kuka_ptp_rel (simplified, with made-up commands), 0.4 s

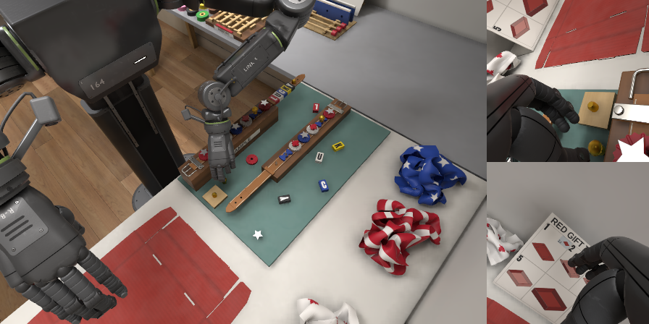R joints 129 48 -110 97 89 -72 48, 571 -221 401, 0 0 -100, 100 0 0, 81, tips 13 -10 103, 18 89 104, 3 89 105, -11 90 102, -24 88 86. L joints 80 43 -113 131 28 -55 70, 386 50 72, 0 0 -100, -77 64 0, 25, tips 12 -21 105, 20 -58 105, 5 -58 105, -9 -34 55, -18 -34 49. Torso joints 736. Base. Camera 772 -135 723, -46 31 -83, 67 74 -9

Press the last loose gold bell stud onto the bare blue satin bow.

R: PTP_REL {A1 -0.03, A2 -0.04, A3 0.00, A4 -0.08, A5 0.01, A6 0.01, A7 -0.04}
L: PTP_REL {A1 -2.58, A2 -0.47, A3 -0.51, A4 -2.22, A5 -2.76, A6 1.26, A7 0.22}
L: GRIP(24.3)
